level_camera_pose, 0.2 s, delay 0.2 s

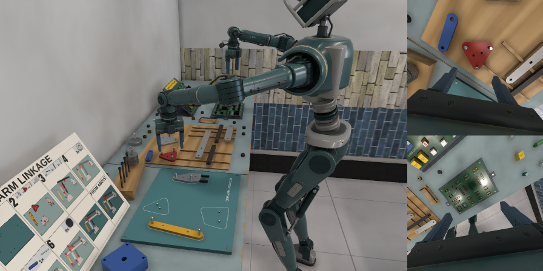R 163 411 1789, 0 100 0, 49 0 87, 110. L -142 577 1141, 1 100 0, 96 -1 26, 80. Base. Camera 652, 0 42 91, 100 1 0
R541603697500600500549500587110 L465644535501600500596499526080 B500500500

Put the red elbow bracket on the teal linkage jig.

L459649548500600501589499545080
